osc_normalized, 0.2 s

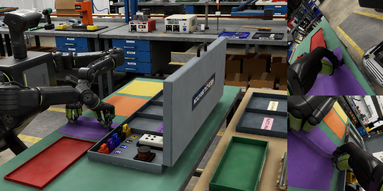R 475 -8 27, 17 5 -98, 0 100 6, 0, tips 18 46 121, 24 59 125, 7 57 125, -10 43 56, -22 42 51. L 302 -7 26, 0 -2 -100, 1 100 -2, 0, tips 14 -44 121, 22 -58 124, 6 -57 124, -10 -43 56, -22 -42 51. Base. Camera 1275 -1209 679, -42 84 -34, 90 44 -5

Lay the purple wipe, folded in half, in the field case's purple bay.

[-0.002, -0.002, 0.055, 0.000, 0.000, 0.000, 1.00, -0.012, -0.047, 0.022, 0.007, 0.017, 0.008, 0.000, 0.016, 0.010, 0.003, 0.009, -0.008, 0.000, 0.000, 0.000, -0.003, 0.000, 0.058, 0.000, 0.000, 0.000, 1.00, 0.000, 0.000, 0.000, 0.000, 0.000, 0.000, -0.004, 0.009, -0.001, 0.000, -0.006, 0.002, 0.000, 0.000, 0.000, 0.000, 0.000, 0.000]
